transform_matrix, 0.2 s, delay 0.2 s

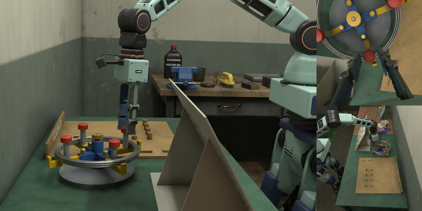R 606 137 978, 6 2 -100, 40 -92 0, 42. Base. Camera 640 1147 1249, -12 -97 -21, -99 11 4
matrix: 0.917 0.396 0.055 0.606 0.395 -0.918 0.024 0.137 0.060 0.000 -0.998 0.978; gripper: 0.042
base: 0.000 0.000 0.000

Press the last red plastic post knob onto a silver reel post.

matrix: 0.917 0.396 0.055 0.605 0.395 -0.918 0.024 0.137 0.060 0.000 -0.998 0.988; gripper: 0.047
